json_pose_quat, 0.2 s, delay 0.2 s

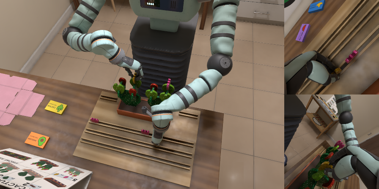R 385 -38 250, 1 2 -100, -4 100 2, 6, tips 13 30 104, 18 48 105, 4 48 105. L 526 94 42, -47 0 -88, -88 0 47, 7, tips 13 -29 104, 18 -49 105, 3 -50 105. Base. Camera 899 179 934, -53 -20 -83, -27 96 -6
{"right": {"position": [0.385, -0.038, 0.250], "rotation": [0.005, -0.019, 1.000, 0.008], "gripper": 0.006, "thumb": [0.013, 0.030, 0.104], "index": [0.018, 0.048, 0.105], "middle": [0.004, 0.048, 0.105]}, "left": {"position": [0.526, 0.094, 0.042], "rotation": [0.172, 0.686, -0.686, -0.171], "gripper": 0.007, "thumb": [0.013, -0.029, 0.104], "index": [0.018, -0.049, 0.105], "middle": [0.003, -0.050, 0.105]}, "base": [0.000, 0.000, 0.000]}

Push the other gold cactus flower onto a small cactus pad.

{"right": {"gripper": 0.003, "thumb": [0.013, 0.031, 0.103], "index": [0.018, 0.046, 0.104], "middle": [0.004, 0.047, 0.105]}, "left": {"position": [0.525, 0.095, 0.043], "gripper": 0.000, "thumb": [0.013, -0.032, 0.104], "index": [0.018, -0.046, 0.104], "middle": [0.003, -0.048, 0.104]}}
